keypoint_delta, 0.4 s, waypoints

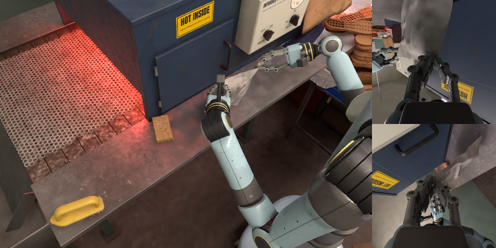R 257 722 783, -92 38 3, 34 83 -44, 3. L 106 715 667, 12 35 93, -99 -2 13, 1. Camera 934, 0 81 59, 100 0 0

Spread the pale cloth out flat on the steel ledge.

R500501499498496503501504499 L500500501504501499495501500
